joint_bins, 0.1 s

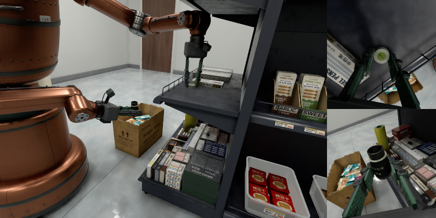R joints 28 13 -60 89 47 -15 149, 488 237 464, 26 91 -31, 96 -28 0, 37. L joints 54 55 -34 84 65 -95 152, 709 410 602, 0 0 -100, -84 -54 0, 35. Torso joints 180. Camera 906 -386 802, -36 85 -40, 91 41 5

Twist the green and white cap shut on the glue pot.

128 128 128 128 128 128 128 0 127 129 130 130 129 128 128 0 128
